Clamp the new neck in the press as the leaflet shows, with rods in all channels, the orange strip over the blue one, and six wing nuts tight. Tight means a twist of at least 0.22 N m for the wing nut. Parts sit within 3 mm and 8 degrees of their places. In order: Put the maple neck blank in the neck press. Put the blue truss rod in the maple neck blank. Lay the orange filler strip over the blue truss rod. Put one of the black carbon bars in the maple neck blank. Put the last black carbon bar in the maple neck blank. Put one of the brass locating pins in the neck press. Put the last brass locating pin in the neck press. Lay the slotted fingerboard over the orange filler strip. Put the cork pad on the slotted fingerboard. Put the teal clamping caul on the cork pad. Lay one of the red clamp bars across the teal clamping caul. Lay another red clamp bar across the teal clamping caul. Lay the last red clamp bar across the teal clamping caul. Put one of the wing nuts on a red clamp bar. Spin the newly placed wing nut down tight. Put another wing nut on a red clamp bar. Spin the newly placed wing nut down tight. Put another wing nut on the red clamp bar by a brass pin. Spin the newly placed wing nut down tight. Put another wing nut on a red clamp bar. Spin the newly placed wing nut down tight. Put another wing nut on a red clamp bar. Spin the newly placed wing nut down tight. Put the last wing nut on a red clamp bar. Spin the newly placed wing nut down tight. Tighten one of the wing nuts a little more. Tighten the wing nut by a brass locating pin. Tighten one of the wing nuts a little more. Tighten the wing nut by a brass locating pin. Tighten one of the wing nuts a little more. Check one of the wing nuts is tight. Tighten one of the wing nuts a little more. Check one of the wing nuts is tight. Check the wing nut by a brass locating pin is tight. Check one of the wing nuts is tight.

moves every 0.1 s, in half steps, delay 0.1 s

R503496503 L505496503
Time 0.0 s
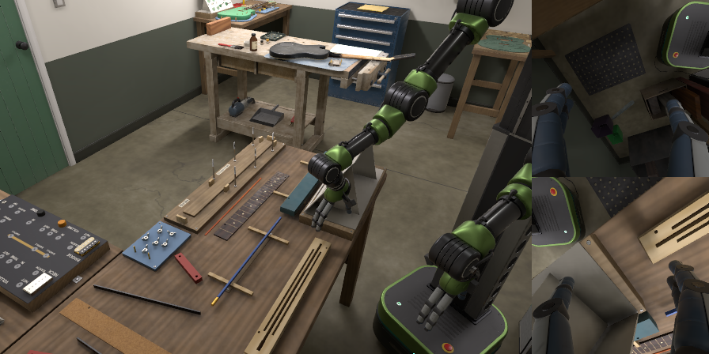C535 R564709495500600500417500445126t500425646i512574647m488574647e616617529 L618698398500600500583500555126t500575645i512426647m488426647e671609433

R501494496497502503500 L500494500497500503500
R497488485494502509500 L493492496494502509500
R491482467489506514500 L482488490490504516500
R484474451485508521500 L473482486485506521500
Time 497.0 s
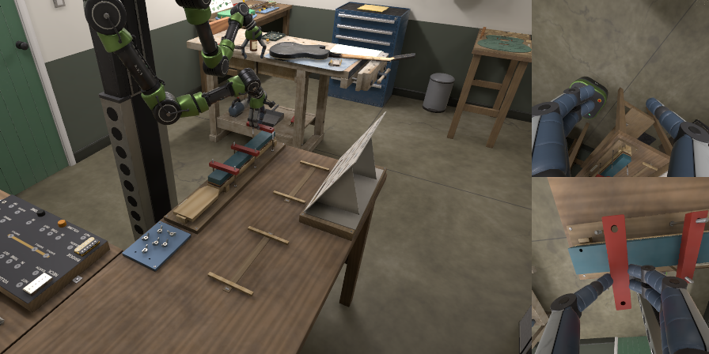C535 R498691630500600500452500413018t500482644i512517646m488517646e411651581 L489658769500600500600500502072t500545645i512457646m488456646e446649701

R508504520
R512510529
R511512531
R508516527
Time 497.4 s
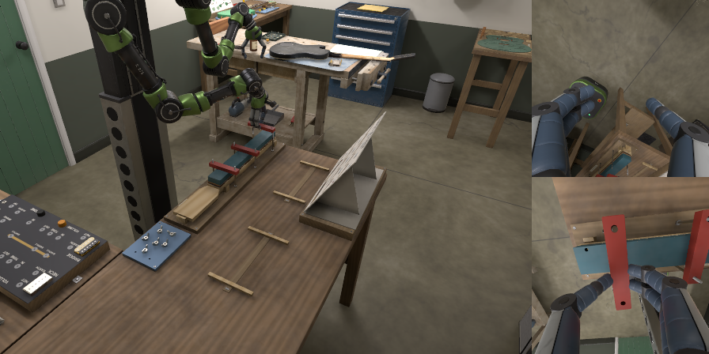C535 R500693634500600500452500412018t500482644i512517646m488517646e413650582 L489658769500600500600500502072t500545645i512457646m488456646e446649701

R506516520
R504512511
R501508504
R498504502500500498500
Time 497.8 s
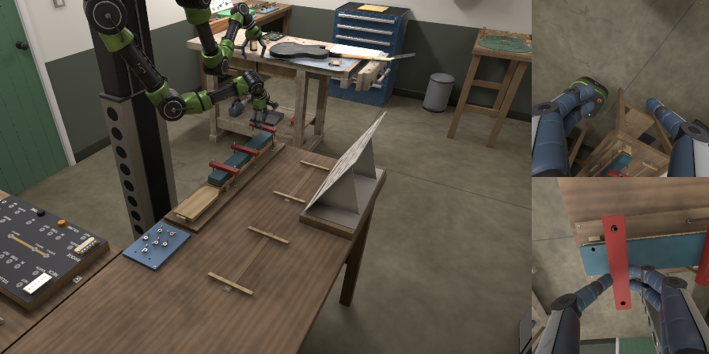C535 R501695637500600500452500412018t500482644i512517646m488517646e415649584 L489658769500600500600500502072t500545645i512457646m488456646e446649701

hold
hold
R498498500
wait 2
R498498498
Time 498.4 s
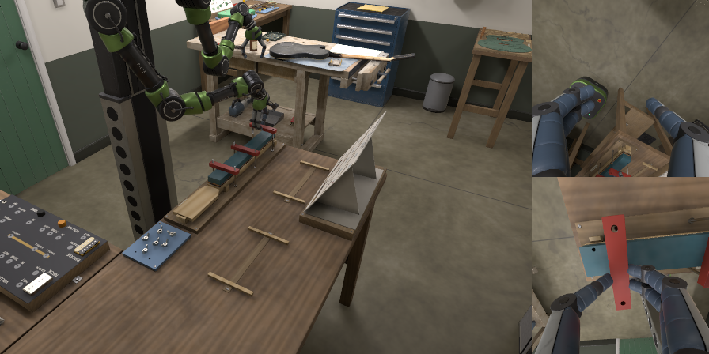C535 R501696637501600500452500412018t500482644i512517646m488517646e415649584 L489658769500600500600500502072t500545645i512457646m488456646e446649700

R497498495500498500500
R497500495
R497502495
R497504497
R496506499
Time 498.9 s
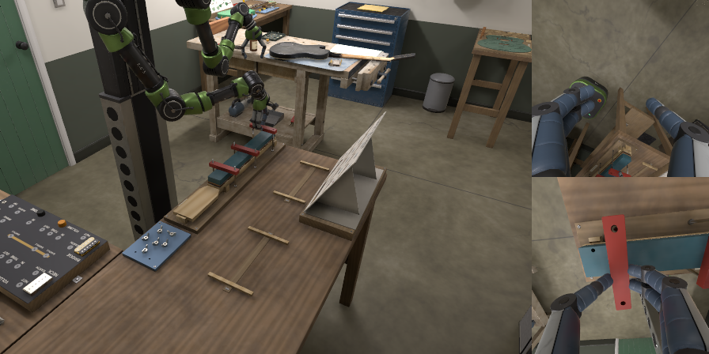C535 R501696637500600500452500412018t500482644i512517646m488517646e415649584 L489658769500600500600500502072t500545645i512457646m488456646e446649701

R496506499
R496506499
R496508499
R496510499
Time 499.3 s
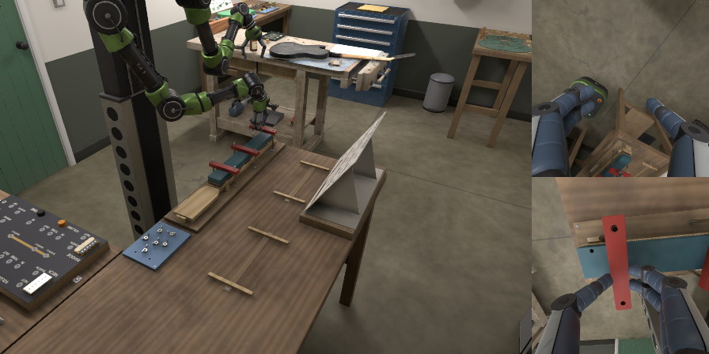C535 R501698637500600500452500412018t500482644i512517646m488517646e415649584 L489658769500600500600500502072t500545645i512457646m488456646e446649701

R498512500
R498512500
R498512500
R498510500
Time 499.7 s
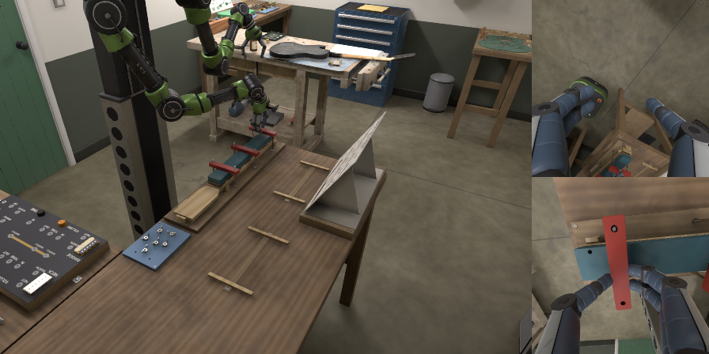C535 R501700637500600500452500412018t500482644i512517646m488517646e414649584 L489658769500600500600500502072t500545645i512457646m488456646e446649701

R498512500
R498512500
R498512500
R496510499
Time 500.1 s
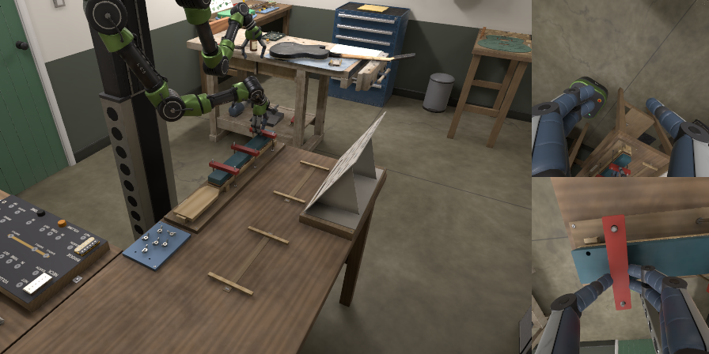C535 R501702637500600500452500412018t500482644i512517646m488517646e414649584 L489658769500600500600500502072t500545645i512457646m488456646e446649701

R496510499t500521492i500478490m500479491
R496510499
R496508499
R496508499
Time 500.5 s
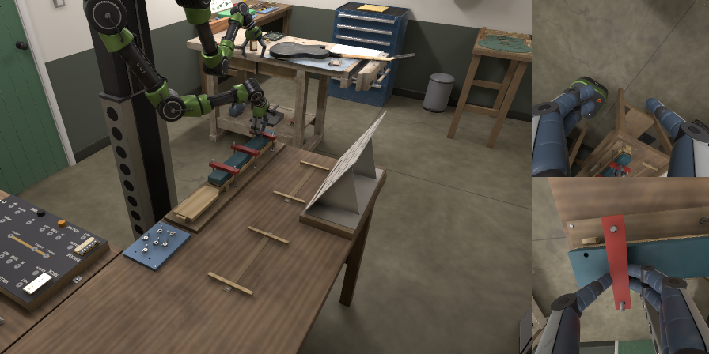C535 R501704637500600500452500412018t500481645i512516646m488516646e414649584 L489658769500600500600500502072t500545645i512457646m488456646e446649701

hold
R498496500
hold
hold
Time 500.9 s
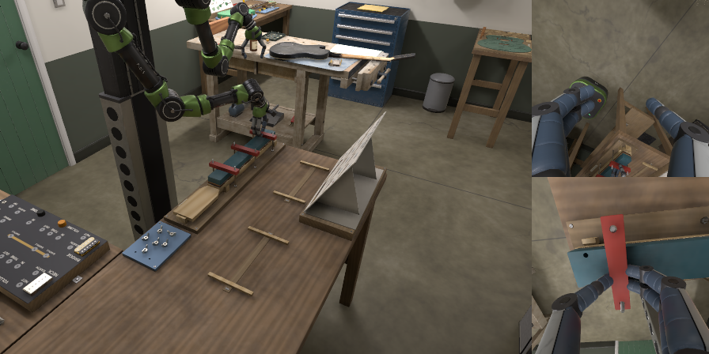C535 R501704637501600500452500412014t500483645i512514645m488514645e414649584 L489658769500600500600500502072t500545645i512457646m488456646e446649700

hold
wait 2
R496498499t500512496i500489496m500490496
Rt500501500i500499500m500499500
Rt500499500i500501500m500501500
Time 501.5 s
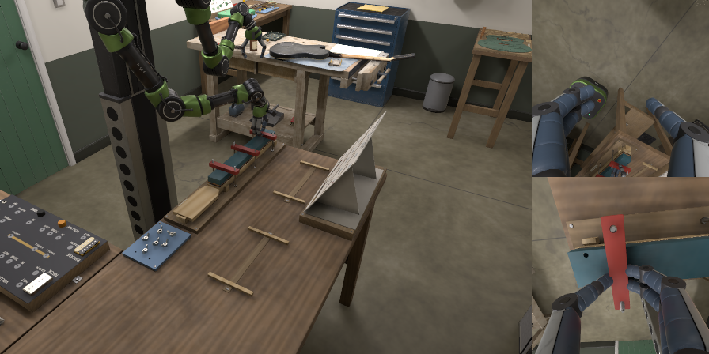C535 R501704637500600500452500412015t500482645i512514645m488514645e414649584 L489658769500600500600500502072t500545645i512457646m488456646e446649701

Rt500498500i500503500m500503500
Rt500497500i500503500m500503500
Rt500493500i500508500m500508500
Rt500490500i500511501m500510501
Rm500509501
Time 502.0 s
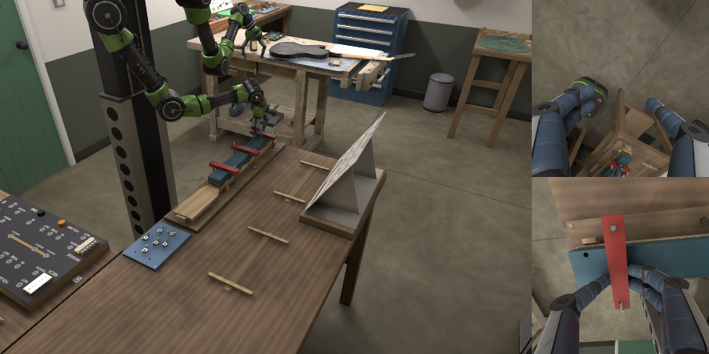C535 R501704637500600500452500412023t500478645i512519646m488519645e414649584 L489658769500600500600500502072t500545645i512457646m488456646e446649701

Rm500506501
Ri500503500
Ri500502500m500502500
hold
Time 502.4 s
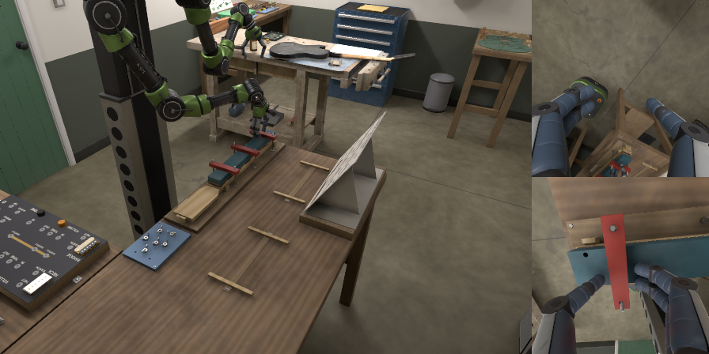C535 R501704637500600500452500412041t500470645i512528646m488528646e414649584 L489658769500600500600500502072t500545645i512457646m488456646e446649701

Rm500501500
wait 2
R497480497
R497458495
R490438479500504500500
R483430457500506500500
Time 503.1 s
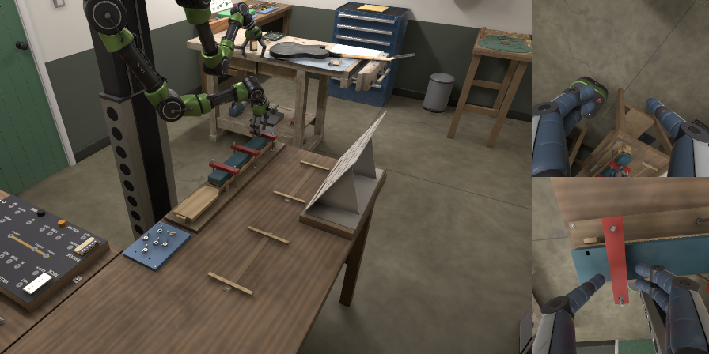C535 R501700637500600500452500412042t500470645i512529646m488528646e414649584 L489658769500600500600500502072t500545645i512457646m488456646e446649700

R470446425500512500500
R458468396500516500500
R452486378498520502500
R449494371498520502500
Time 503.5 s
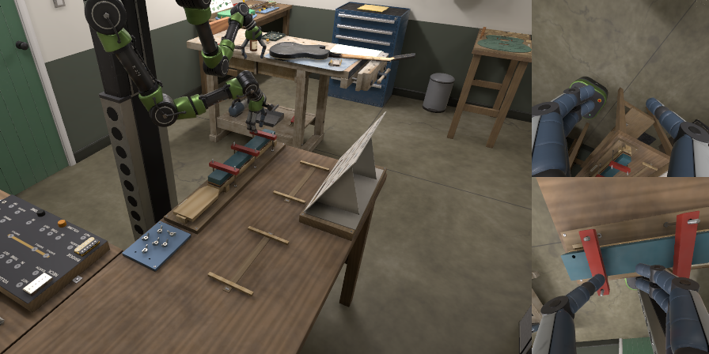C535 R496692624501600500446501416042t500470645i512529646m488528646e409652579 L489658769500600500600500502072t500545645i512457646m488456646e446649700

R449498373498520502500
R447500373500520500500
R446500375500520500500
R445500375500520500500
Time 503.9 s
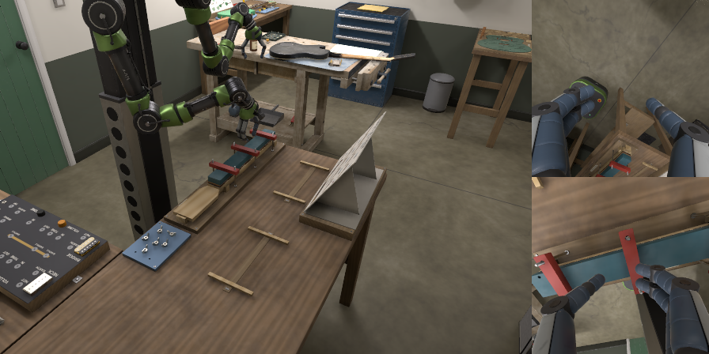C535 R488692602501600500437501423042t500470645i512529646m488528646e396656571 L489658769500600500600500502072t500545645i512457646m488456646e446649701

R445500375498520502500
R440500376498520502500
R440500378498520502500
R438498377498520500500
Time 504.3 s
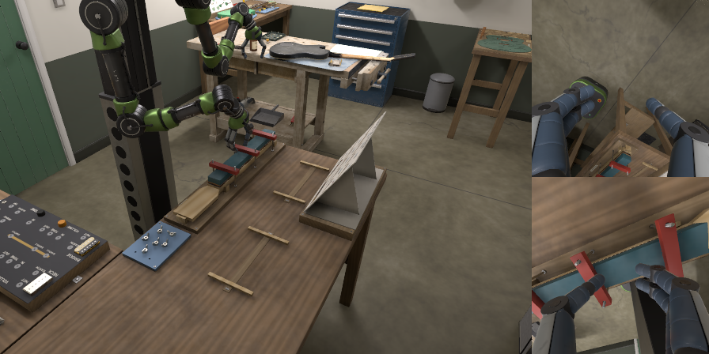C535 R479692582500600500428500431042t500470645i512529646m488528646e384658567 L489658769500600500600500502072t500545645i512457646m488456646e446649701

R438498377498520500500
R436498375498522500500
R434498376498526502500
R432498378500530502500
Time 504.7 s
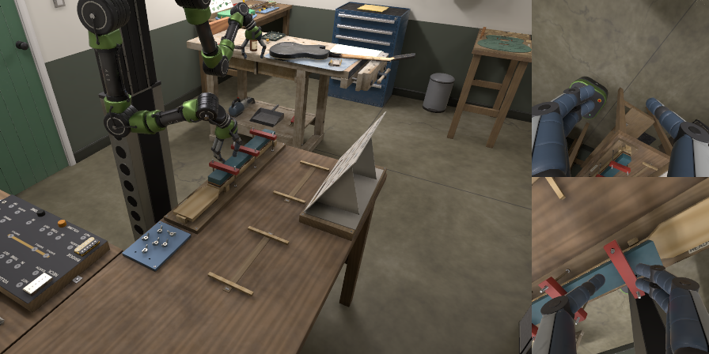C535 R469692561501600500420501440042t500470645i512529646m488528646e374658567 L489658769500600500600500502072t500545645i512457646m488456646e446649701

R433502378500534502500
R433508380498536502500
R437512379498536500500
R437514381498536500500
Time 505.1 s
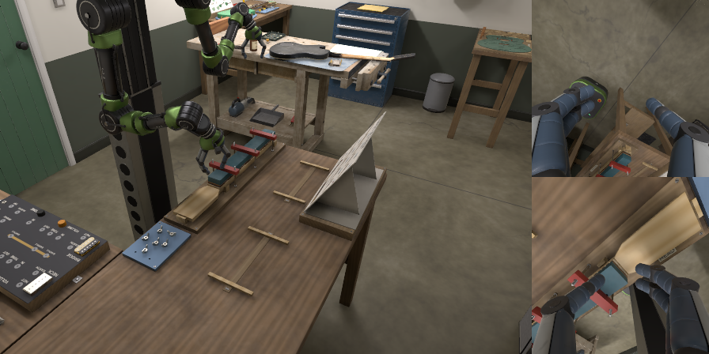C535 R458692541500600500410501456042t500470645i512529646m488528646e369657571 L489658769500600500600500502072t500545645i512457646m488456646e446649701

R435518381498536502500
R433520380498538502500
R431522380498540502500
R431522380498542502500
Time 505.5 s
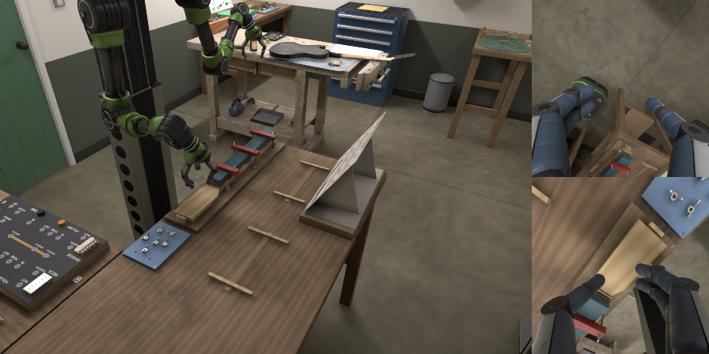C535 R448695521501600500403501477042t500470645i512529646m488528646e369657575 L489658769500600500600500502072t500545645i512457646m488456646e446649701

R427522387498544502500
R426524395498544502500
R419526406498546502500
R415526415498546502500
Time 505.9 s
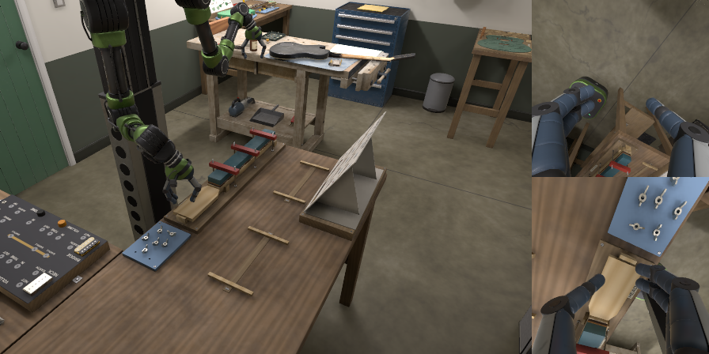C535 R436699503500600500400500501042t500470645i512529646m488528646e373657575 L489658769500600500600500502072t500545645i512457646m488456646e446649701

R409528424500546502500
R405528431500546500500
R405532439500544500500
R412532447498542502500
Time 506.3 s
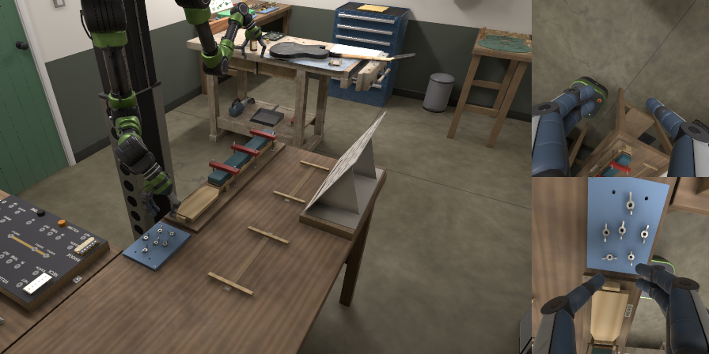C535 R421703491500600500404500528042t500470645i512529646m488528646e375658576 L489658769500600500600500502072t500545645i512457646m488456646e446649701

R426530456498534502500
R442522466498528502500
R462512477
hold
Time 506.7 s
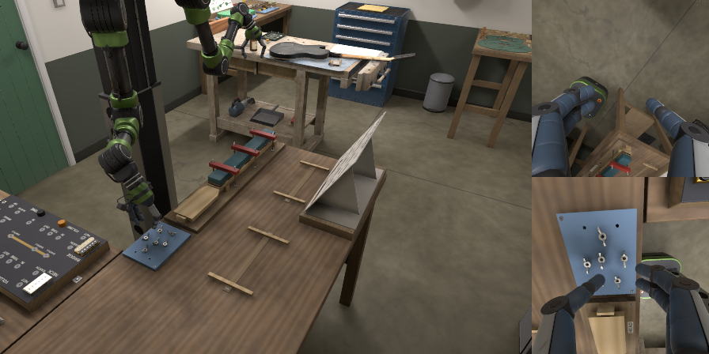C535 R409708484500600500411500546042t500470645i512529646m488528646e377658576 L489658769500600500600500502072t500545645i512457646m488456646e446649701

hold
hold
hold
R498504500t500504500i500496500m500496500
R498510498502500502500t500511500i500489500m500490500
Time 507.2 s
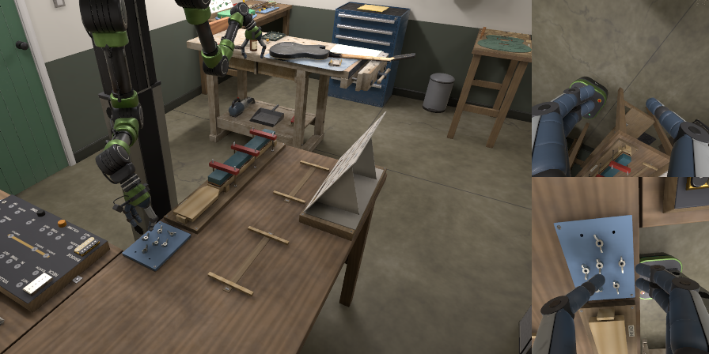C535 R408708483500600499412500547042t500470645i512529646m488528646e377658576 L489658769500600500600500502072t500545645i512457646m488456646e446649701

R498516498t500506498i500496499m500495499
R498520498t500502500i500498500m500498500
R498522500502500502500t500502500i500498500m500498500
R498524500t500510498i500492499m500492499
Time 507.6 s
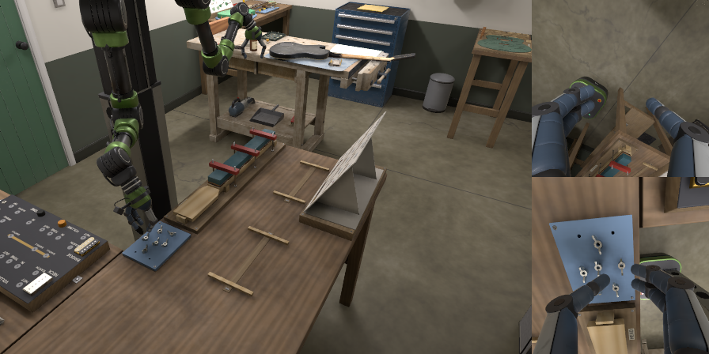C535 R408711482499600500412499547029t500476644i512523646m488523646e377658575 L489658769500600500600500502072t500545645i512457646m488456646e446649701

R498526500503502503500t500501501i500498501m500498501
R498528500503502503500t500501500i500499500m500499500
R498528498t500509497i500492498m500492498
R498526500501500504500t500501500i500499500m500499500
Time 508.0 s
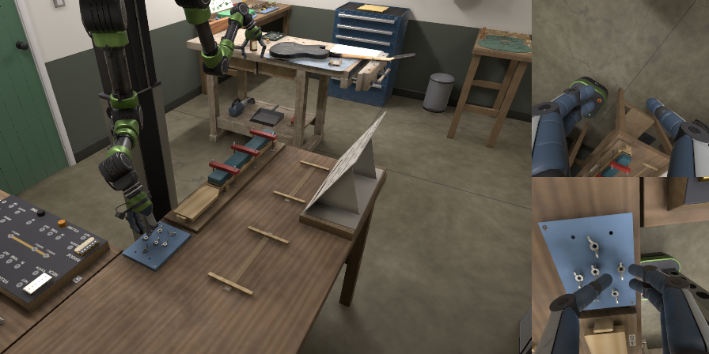C535 R408715483497600502412496548022t500480645i512519646m488519646e377658575 L489658769500600500600500502072t500545645i512457646m488456646e446649701

R498520500t500506499i500495499m500495499
R498516500t500495502i500503501m500503501
Ri500502501
Rm500503501
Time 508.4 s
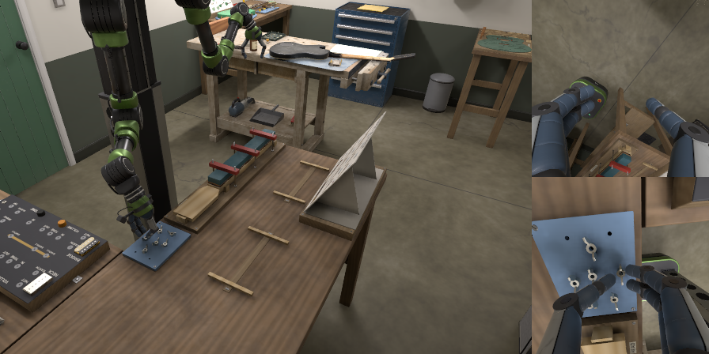C535 R408718483495600502412495548015t500484644i512516646m488516646e377658574 L489658769500600500600500502072t500545645i512457646m488456646e446649701

Rt500498501
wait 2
R498502500
R498506500
R500510500
R500512498
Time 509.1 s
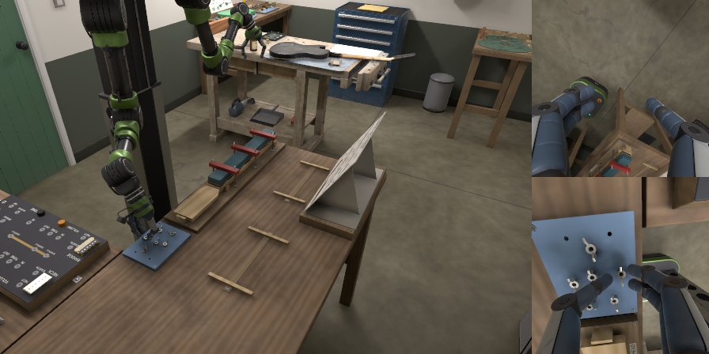C535 R408719483495600502412495548020t500481645i512517646m488518646e377658574 L489658769500600500600500502072t500545645i512457646m488456646e446649701

R500512498
R498510498
R498508498
R498506500
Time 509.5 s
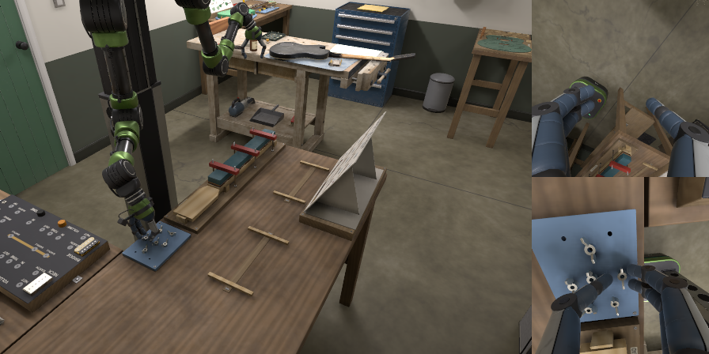C535 R408721482495600502412495548020t500481645i512517646m488518646e377658574 L489658769500600500600500502072t500545645i512457646m488456646e446649701

R498506500
hold
R498504500
R498504500
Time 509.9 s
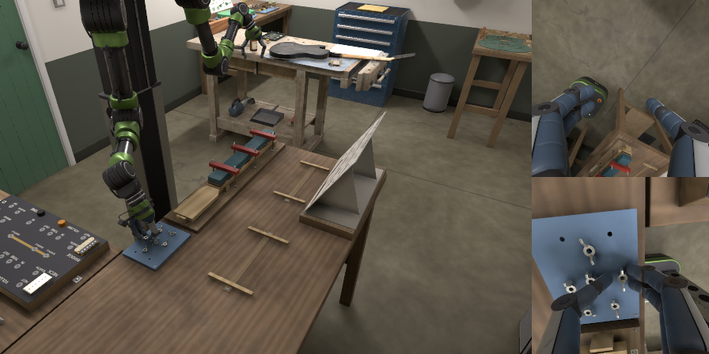C535 R408722482495600502412495548020t500481645i512517646m488518646e377658574 L489658769500600500600500502072t500545645i512457646m488456646e446649701

R498500500
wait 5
Rt500502500i500498500m500498500
R496500499t500504499i500498499m500498499
Rt500512496i500491497m500491497
Rt500519491i500485494m500485494
Rt500519491i500484494m500484494
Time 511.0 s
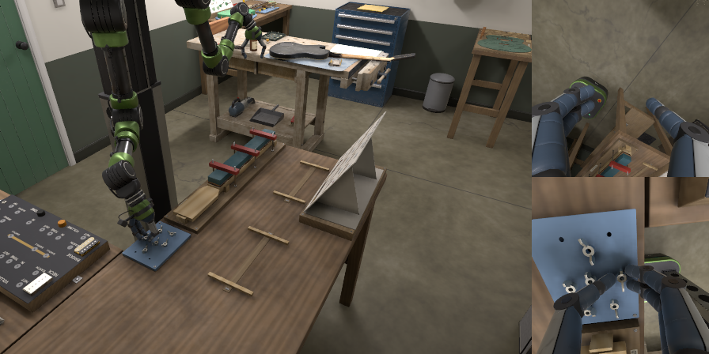C535 R408722482495600502412495548008t500488643i512513645m488513645e377658574 L489658769500600500600500502072t500545645i512457646m488456646e446649701

Rt500493504i500505503m500504503
Rt500487506i500510505m500508504
Rt500486506i500512505m500510504
Rt500495502i500498501m500504501
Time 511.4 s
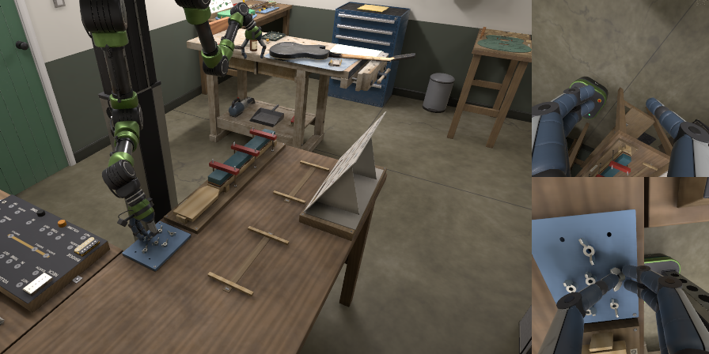C535 R408722483495600502412495548010t500486645i512513646m488513646e377658574 L489658769500600500600500502072t500545645i512457646m488456646e446649701

Rm500501500
Ri500493499
Ri500494500m500499500
Ri500495500
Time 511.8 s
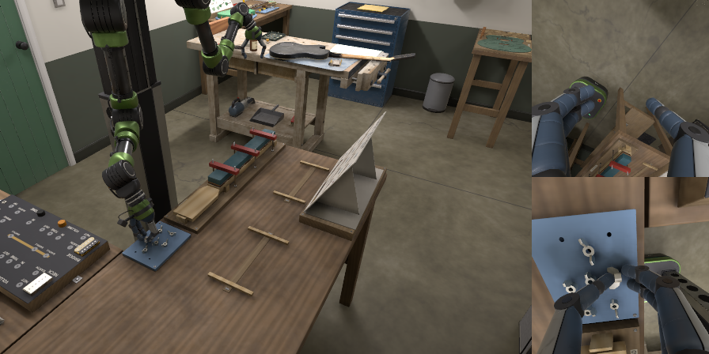C535 R408722482495600502412495548013t500483646i512510647m488516647e377658574 L489658769500600500600500502072t500545645i512457646m488456646e446649701

Ri500495500
Rt500505499i500498499m500497499
Rt500509497i500497498m500494498
Rt500510497i500496498m500493498
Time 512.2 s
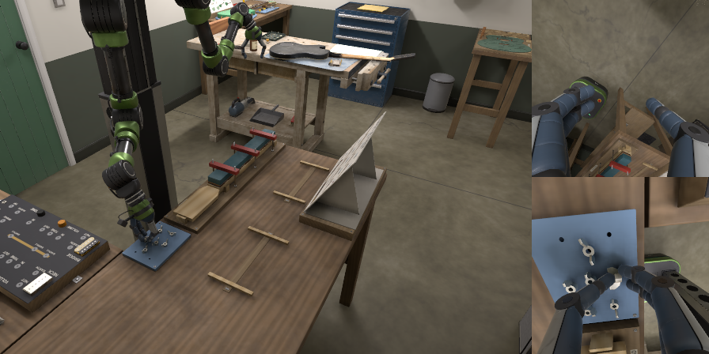C535 R408722482495600502412495548008t500485646i512506647m488514646e377658574 L489658769500600500600500502072t500545645i512457646m488456646e446649701

Ri500495497
Rt500503499i500497499
Rt500503499i500497499m500496499
Rt500501500i500498500m500497500
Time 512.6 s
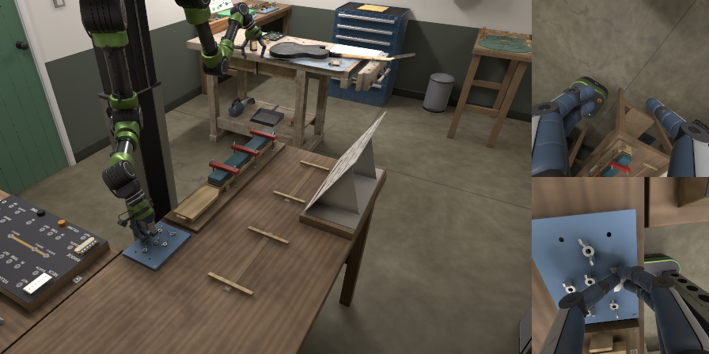C535 R408722482495600502412495548000t500491644i512504645m488511646e377658574 L489658769500600500600500502072t500545645i512457646m488456646e446649701

hold
Rt500502499m500497499
Rt500501500i500499500m500498500
Rt500502500
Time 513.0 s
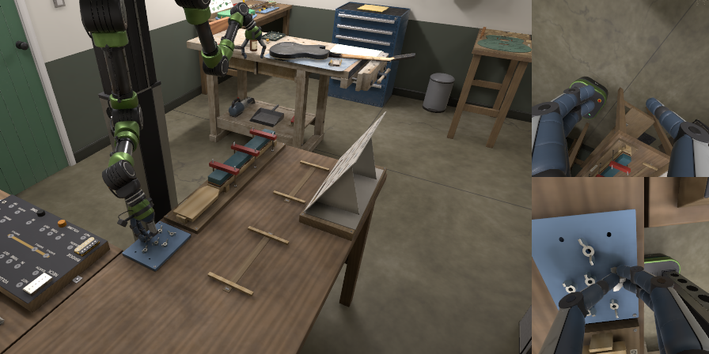C535 R408722482495600502412495548000t500490644i512504646m488510646e377658574 L489658769500600500600500502072t500545645i512457646m488456646e446649701

hold
Rm500498499
R498500500498500498500t500503499m500497499
R498498500497500493500
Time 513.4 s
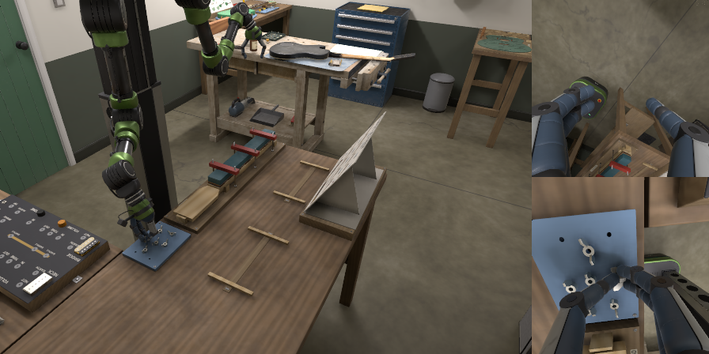C535 R408722482495600502412495548000t500490645i512504646m488510646e377658574 L489658769500600500600500502072t500545645i512457646m488456646e446649701

R498496502495500487500i500498499
R498496502492500482500
R496496501488500479500
R494496501487500476500
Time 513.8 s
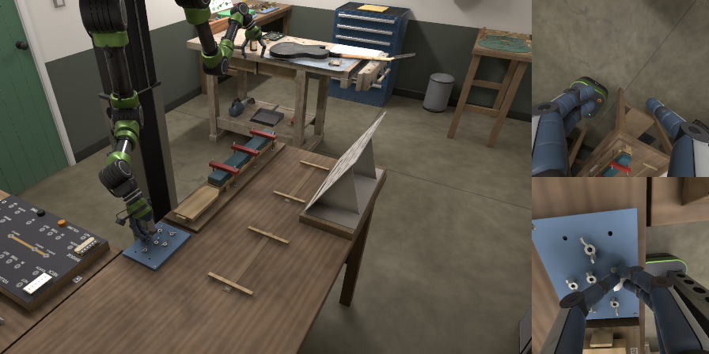C535 R408721483503600499412503548000t500490645i512504646m488510647e377658576 L489658769500600500600500502072t500545645i512457646m488456646e446649701

R494496501487500476500t500504498m500496498
R494498501487500476500i500497499
R494498499485500476500
R494500499485500474500m500496498
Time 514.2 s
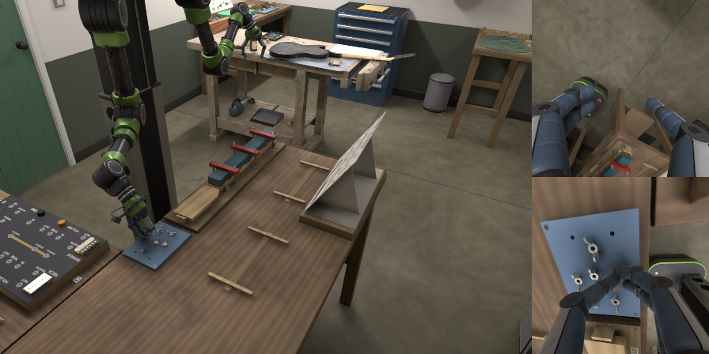C535 R407720483516598491414519547000t500491644i512504646m488510646e378657580 L489658769500600500600500502072t500545645i512457646m488456646e446649701

R494500501487500475500
R496500501487500475500
R496500501487500476500
R496500501487500476500
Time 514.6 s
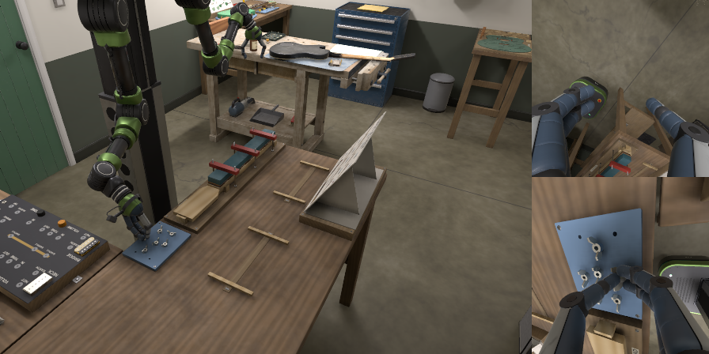C535 R407720483530594484418535545000t500491644i512503646m488510646e379657583 L489658769500600500600500502072t500545645i512457646m488456646e446649701

R496500501487500476500
R496502501487500475500
R496502501485502474500
R496502501485500474500
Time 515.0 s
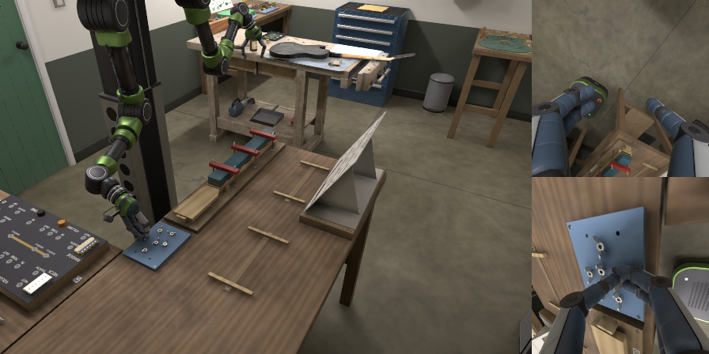C535 R407720483543587477423549542000t500491644i512503646m488510646e381656585 L489658769500600500600500502072t500545645i512457646m488456646e446649701

R496502501487500476500
R496500499488500479500
R496502499490500481500
R496500499493500486500
